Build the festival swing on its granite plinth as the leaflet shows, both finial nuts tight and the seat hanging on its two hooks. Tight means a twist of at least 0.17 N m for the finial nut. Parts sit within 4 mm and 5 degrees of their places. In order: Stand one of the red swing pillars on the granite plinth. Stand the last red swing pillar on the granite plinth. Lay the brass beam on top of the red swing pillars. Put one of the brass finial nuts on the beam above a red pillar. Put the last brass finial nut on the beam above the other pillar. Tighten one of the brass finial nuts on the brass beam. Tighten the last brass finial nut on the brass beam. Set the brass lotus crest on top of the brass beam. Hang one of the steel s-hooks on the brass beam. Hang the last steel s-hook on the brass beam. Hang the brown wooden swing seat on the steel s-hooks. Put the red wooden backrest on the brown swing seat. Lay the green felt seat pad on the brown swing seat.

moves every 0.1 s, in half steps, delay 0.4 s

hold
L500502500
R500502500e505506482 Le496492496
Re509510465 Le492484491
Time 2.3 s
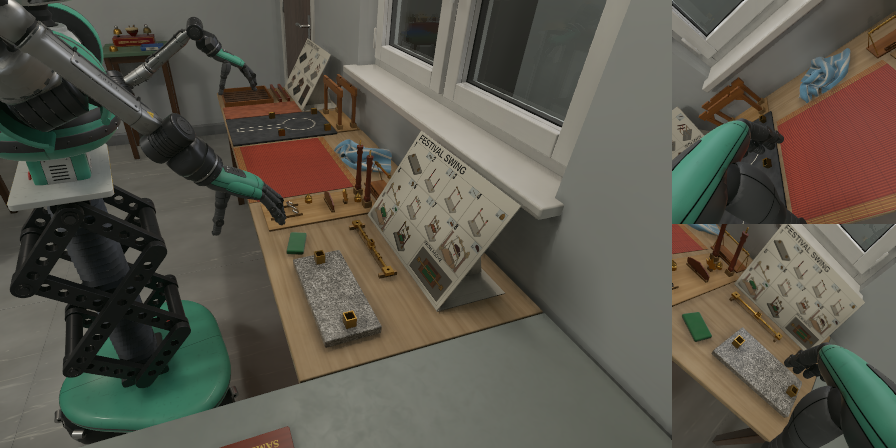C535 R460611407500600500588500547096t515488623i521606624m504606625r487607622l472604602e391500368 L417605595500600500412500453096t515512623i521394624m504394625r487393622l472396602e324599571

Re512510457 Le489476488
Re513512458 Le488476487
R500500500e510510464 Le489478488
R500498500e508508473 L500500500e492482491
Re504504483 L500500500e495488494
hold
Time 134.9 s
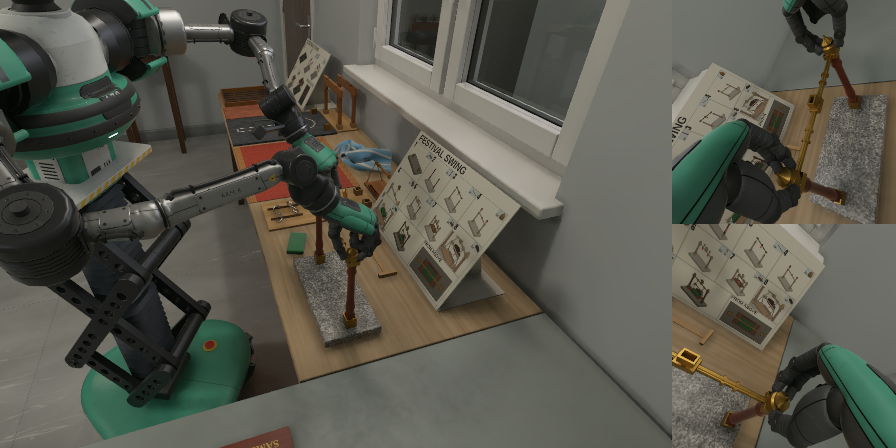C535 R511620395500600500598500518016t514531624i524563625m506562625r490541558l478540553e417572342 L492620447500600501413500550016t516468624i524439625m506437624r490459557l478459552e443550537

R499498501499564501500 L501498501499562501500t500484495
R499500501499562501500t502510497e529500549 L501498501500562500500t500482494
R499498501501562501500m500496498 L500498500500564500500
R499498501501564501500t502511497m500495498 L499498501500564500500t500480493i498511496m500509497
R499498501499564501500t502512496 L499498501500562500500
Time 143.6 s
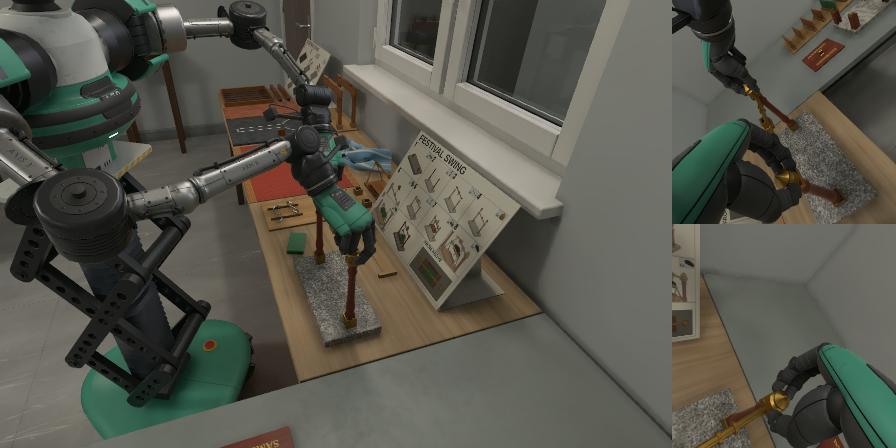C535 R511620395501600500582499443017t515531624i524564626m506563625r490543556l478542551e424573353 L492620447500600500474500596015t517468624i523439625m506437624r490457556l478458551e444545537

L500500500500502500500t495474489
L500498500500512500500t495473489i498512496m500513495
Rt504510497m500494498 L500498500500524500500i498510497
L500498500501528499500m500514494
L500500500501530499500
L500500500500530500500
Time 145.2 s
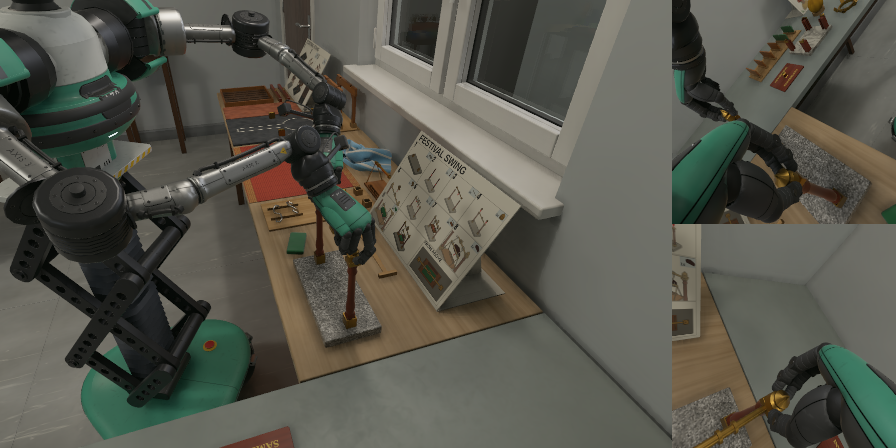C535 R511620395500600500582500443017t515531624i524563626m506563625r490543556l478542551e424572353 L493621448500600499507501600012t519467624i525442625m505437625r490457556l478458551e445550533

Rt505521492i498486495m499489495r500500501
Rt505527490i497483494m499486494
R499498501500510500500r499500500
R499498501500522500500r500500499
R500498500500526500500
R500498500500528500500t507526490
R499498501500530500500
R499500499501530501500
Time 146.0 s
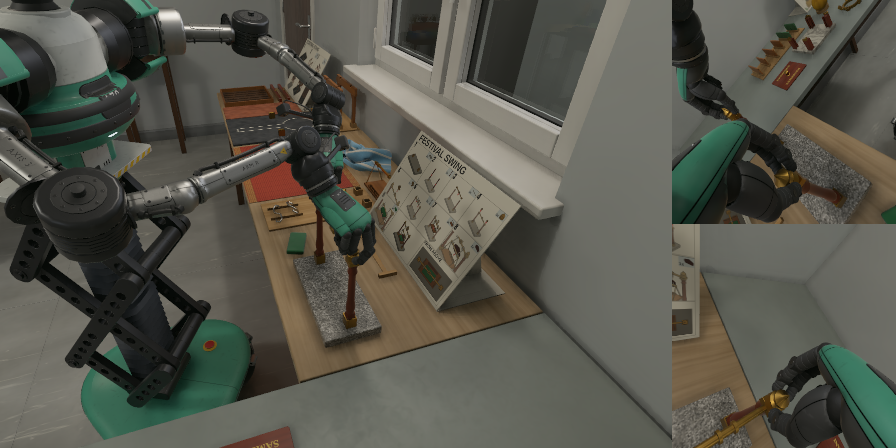C535 R511620395501600500579500439015t515532624i524563626m505562625r490543556l478542551e425573355 L493620448500600499506501600013t518467624i524441624m505437625r490457556l478458551e445550533

R500500500501528501500
R499498501499528501500
R497498500499524501500
R499498499500516500500t511525489m500485493
R499498499500512500500
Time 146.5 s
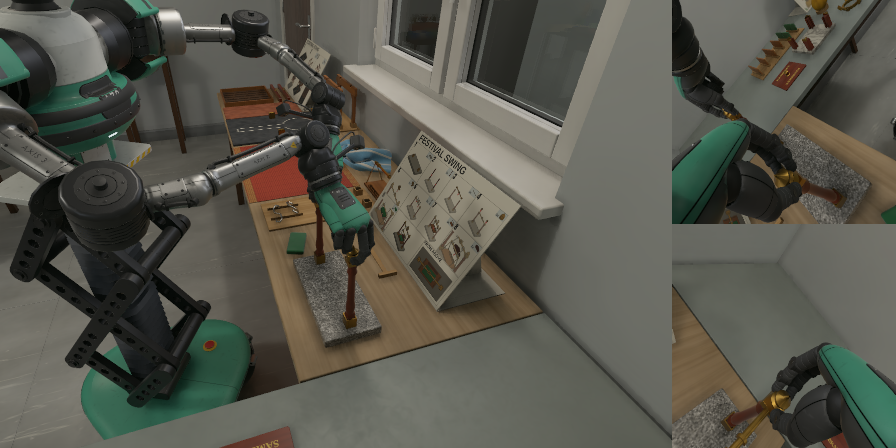C535 R511620395500600501563500422015t513533624i524562625m505562625r490543556l478542551e428573361 L492620448500600499506501600013t518467624i524441624m505437625r490457556l478458551e445550533

R497498500501510501500
R499498499501510501500
R499498499500510500500
R497498500499512501500t512525489i496483493 Lt489474488i498509497
R497498500500512503500
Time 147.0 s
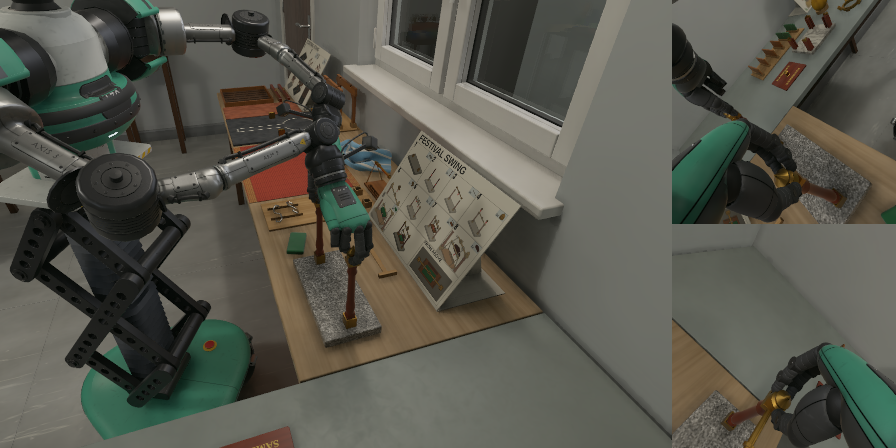C535 R511620396500600500548500412014t512533623i525562625m505562626r490543556l478542551e430573366 L492620448500600499506501600013t518467624i524441624m505437625r490457556l478458551e445550533

R499498499501510501500
R500500500500496500500t513525490 L500500500500500500500
hold
R497500500500498500500
hold
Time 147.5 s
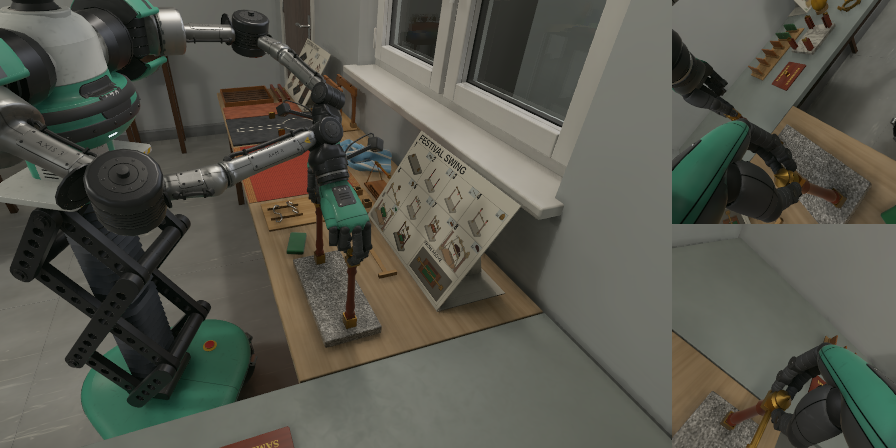C535 R511620396500600500541500409014t512533623i524562625m505562625r490543556l478542551e431573369 L492620448500600499506501600013t518467624i524441625m505437625r490457556l478458551e445550533

hold
Rt513526489 L500500500500500500500
hold
hold
hold
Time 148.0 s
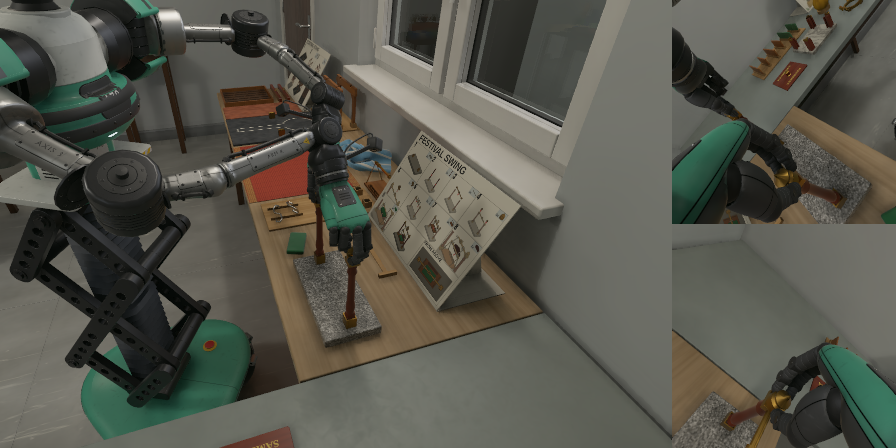C535 R511620396500600500543500410014t513533623i524562625m505562625r490543556l478542551e430573368 L492620448500600499505501600013t518467624i524441625m505437625r490457556l478458551e445550534

Rt508516495i498489497m500492497 Lt494485494i499505498m500509496
Rt501503499i500498499m500499499 Lt499497500i500501500m500502500
Rt500499500i500501500m500501500 Lt500501500i500499500m500499500
Rt500499500i499502500m500501500 Lt499501500i500498500m500498500
Rt500498500i499502500m500501500 Lt498502500i500498500m500498500
Rt500498500i499502500m500502500 Lt498502500i500497500m500497500
Rt501492500i499507499m500508499r500499502l500499502 Lt498508500i500491500m501492500r500501502l500501502
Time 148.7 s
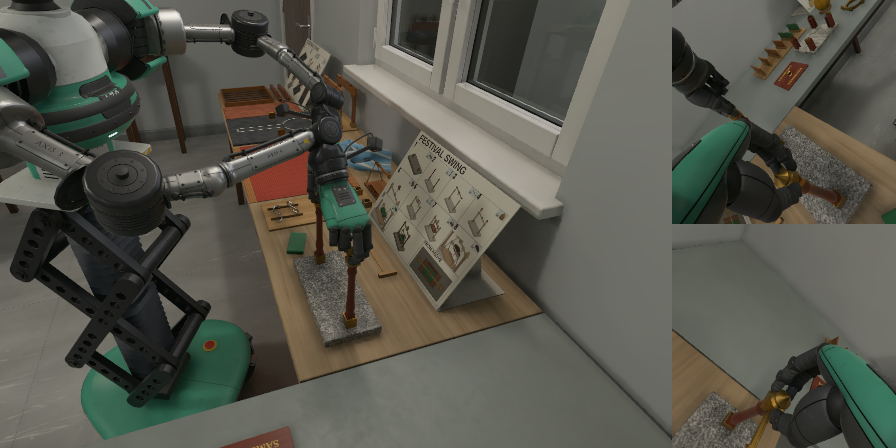C535 R511620396500600500543500410017t513532623i525563625m505563626r490543556l478542551e430573368 L492620448500600498505502600015t519468624i524440625m505436625r490457556l478458551e445550534

Ri499508500m501508500r500499504l501498503 Lt497510500i500489500r500501504l500501503
Rt502494501i500506500m501505500r500497505l501498506 Li499491500m501496500r501503505l501502506
R500498500i500501500r500499506l500499503 Lt498503500i499497500r500501506l500501504
R500490500 L499490499l500500503
R500470500r500501503l500500502 L499470499500502500500t500499500r500499503l500500502
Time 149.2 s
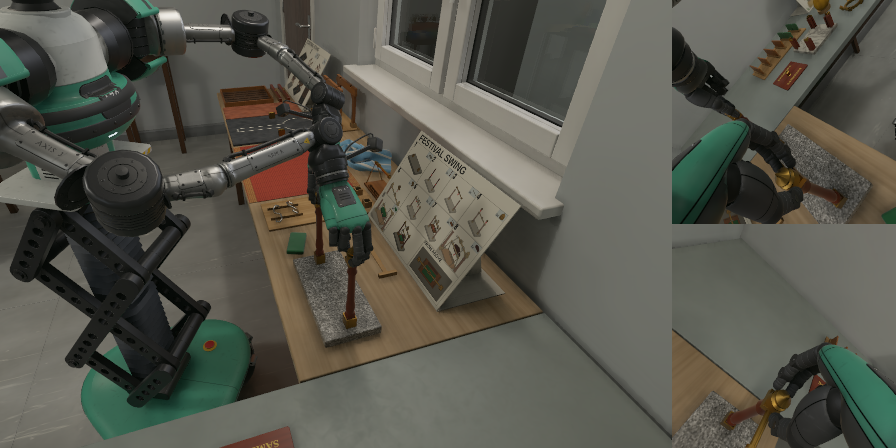C535 R511620396500600500542500409031t514525624i524571625m505570625r490542558l478541553e430573368 L493621448500600499505501600031t517476624i524431625m506428625r490458558l478459552e445550534

R499454499r500500502 L500454500r500500502
R499452499r500500502 L499454501r500500502
R500464500l500500502 L499464501l501500501
R500482500 L500482500r500500501
hold
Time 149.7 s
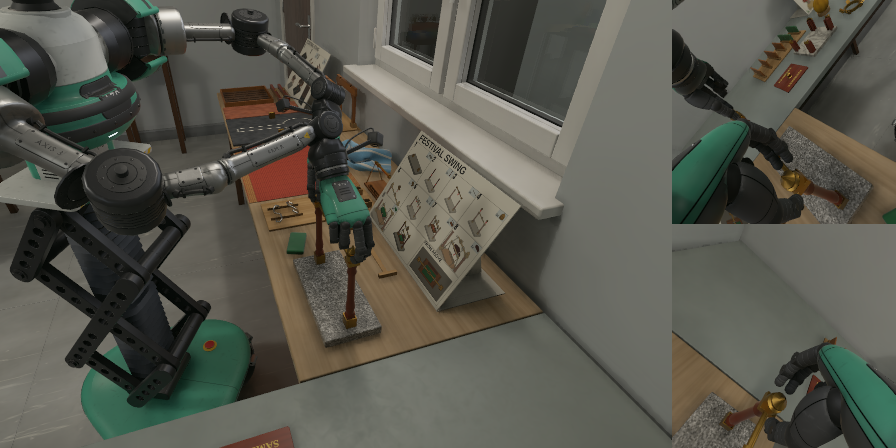C535 R511615396500600500542500409035t515522625i524572625m506572625r490541564l478540557e431572368 L492615447500600499506501600036t515478624i523428625m506428625r490459564l478460558e445548534

Ll500501501
hold
Li500499501
Lt499506501i499492502m500507497
Lt500517502i497481502m499521482
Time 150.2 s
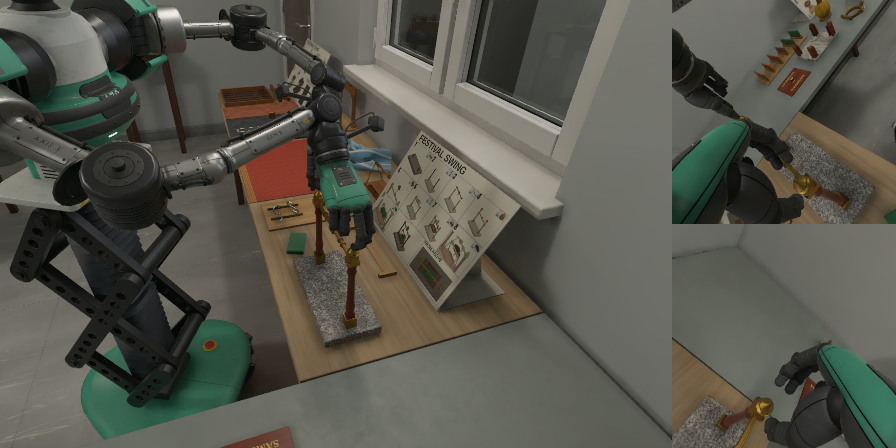C535 R511610396500600500542500409035t515522625i524572625m506572625r490541566l478540559e431570367 L492611448500600499506501600035t515478624i523428625m506428625r490460566l479460559e445547535

Lt500528500i495474499m499528462
Lt500527498i494476497m500518461
Lt500517497i494485497m501506471
Lt500508498
Lm501501494
Lm500501497
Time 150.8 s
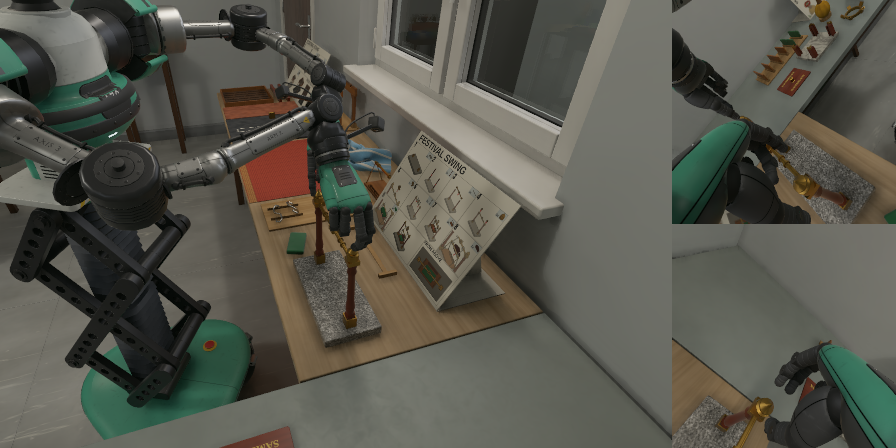C535 R511610396500600500542500409035t515522625i524572625m506572625r490541566l478540559e431570367 L492611448500600499506501600056t515500626i520405626m505454596r490460566l478461559e445547535

R499494496497498497500 L501496507501496499500t500495501i500504501
R496480487493490493500 L509490524500486497500t500489501i500509501
R491472470488482487500 L516486545497474497500t500485501i500512501e473484541
R484474453482476481500e468496424 L518488567496460496500t500487500i500509499e459482556
R475488434478472479500 L519496583497450497500t500488500i500509499e446488566
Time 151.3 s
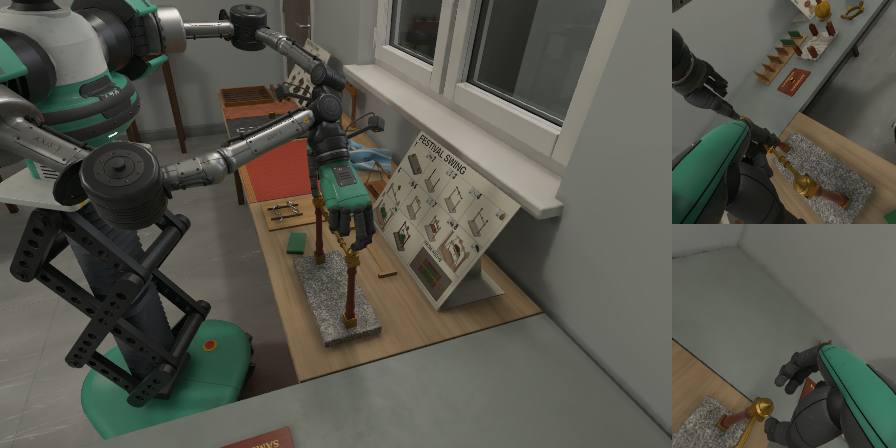C535 R511610395501600499543499410035t515522625i524572625m506572625r490541566l478540559e431570367 L493610448500600499505501600069t515511623i515397625m506456575r490460566l478461559e444547535

R464510419475470479500 L517506593497442500500t500487500i500511500e442490561
R453540413474470480500 L513524597498440504500t500486500i500513500e444496554
R447554416474470480500 L510532594500438506500t500488500i500513500e447498546
R442566423474472480500 L506546592500438508500t500491500i500512500e455506536
R449556436477474478500 L507546591501438507500t500492500i500511500
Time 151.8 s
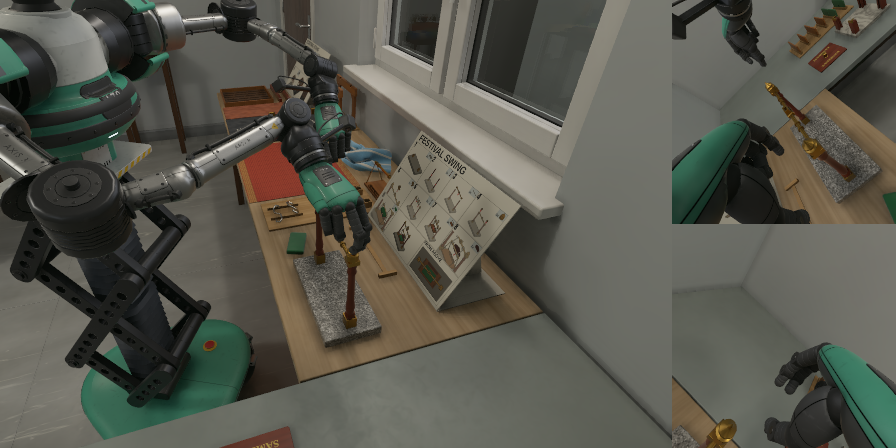C535 R507605383517598486558479421035t515522625i524572625m506572625r490541566l478540559e425569352 L497609464503600497472504596043t515492624i515413625m506456575r490460566l478461559e436543546

R454548456480476478500 L507552591502440509500t500493500i500505500
R466532474484482482500 L508558588504438507500t500497500i500505500
R478518488492488488500 L509562584505438506500t500497500
R490508495497494494500 L512562581505438506500t501495499i501507499m500500499
L516562580507438505500t500499500i500501500m501500500
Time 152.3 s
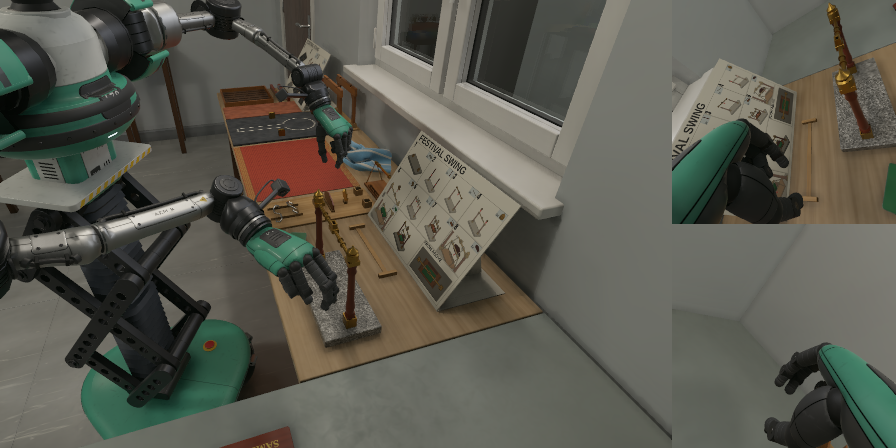C535 R493620361543585471569448449035t515522625i524572625m506572625r490541566l478540559e398571327 L500621491498600497421500561015t515475624i515432625m506457574r490460566l478461559e421544559

L519564574507438502500m501500500
L524560568506440497500t499501500m500500501
L529552558506442495500e526516481
L529546547505450493500e531516477
L526542531502464493500e526520478
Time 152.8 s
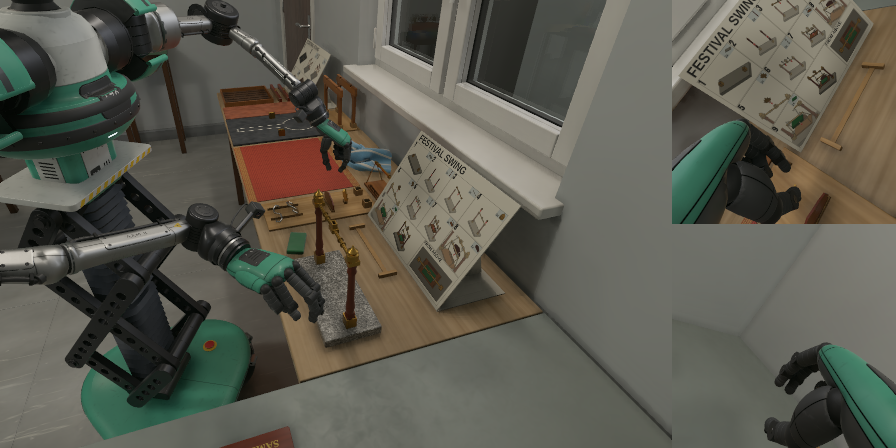C535 R491622360550582470568442455035t515522625i524572625m506572625r490541566l478540559e394571325 L503638513494600499400494508010t515472624i515436625m507457574r490460566l478461559e420549560

L518540519500478494500e521520481
L508536509502488496500e518516484
L503530503
L500516500
hold
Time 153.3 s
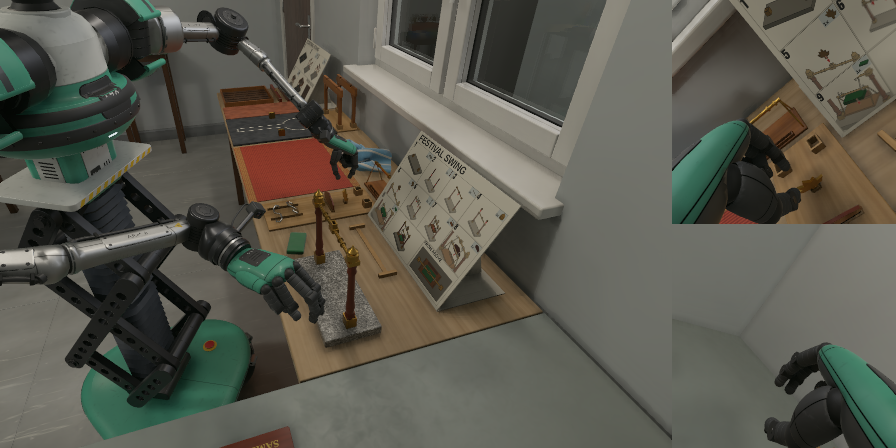C535 R491622360549582470568442455035t515522625i524572625m506572625r490541566l478540559e394571325 L510650524499600499405499469011t515472624i515435626m506457575r490460566l478461559e426554555

hold
L500500500
L500506500
L500520500500502500500
L501532501
L500534503
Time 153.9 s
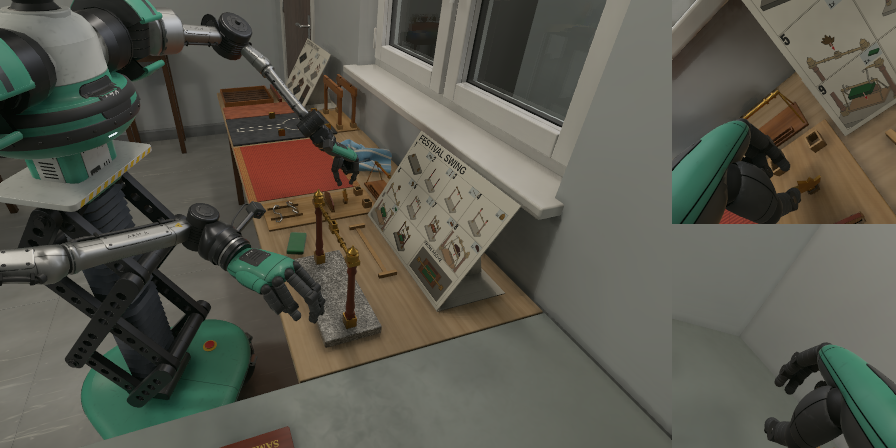C535 R491622360549582470568442455035t515522625i524572625m506572625r490541566l478540559e394571325 L510654525500600500405500467011t515472624i515435626m506457575r490460566l478461559e428556553

L500530500501500499500
L499526501
L500520500
L500510500
hold
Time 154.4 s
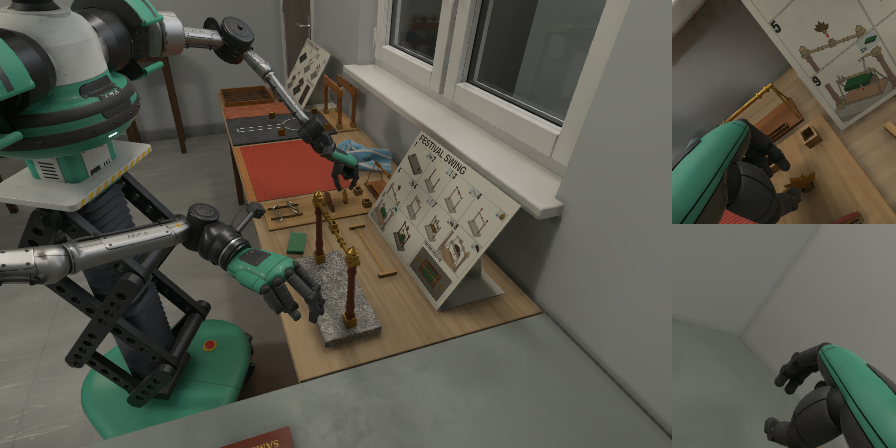C535 R491622360549582470568442455035t515522625i524572625m506572625r490541566l478540559e394571325 L510660525500600500405500468011t515472624i515435626m506457575r490460566l478461559e429558551

hold
Lt501499500i500502500
Lt500496500i500505500
Li500505500
Lt500496500i500506500
Lt500497500i501506500
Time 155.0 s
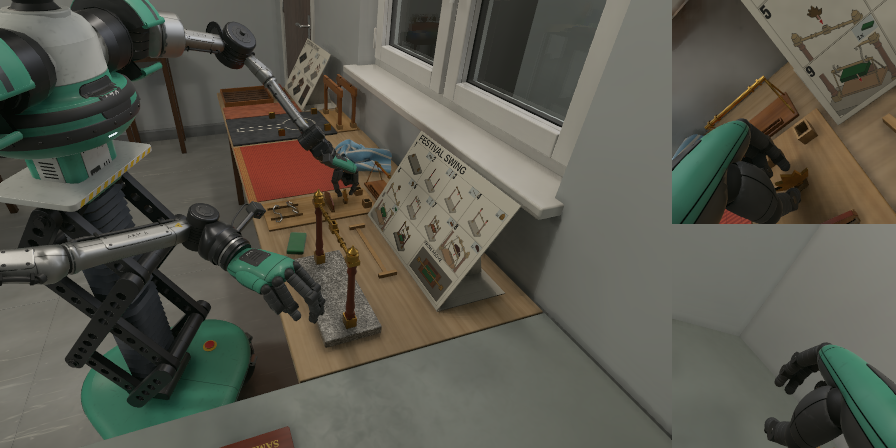C535 R491622360549582470568442455035t515522625i524572625m506572625r490541566l478540559e394571325 L510664525500600501405501468011t515471624i515435626m506457575r490460566l478461559e431561549

Lt500497500i501506500
Lt500497501i501506500
Lt500497500i501506499
Lt500496500
Lt500498500i500502500
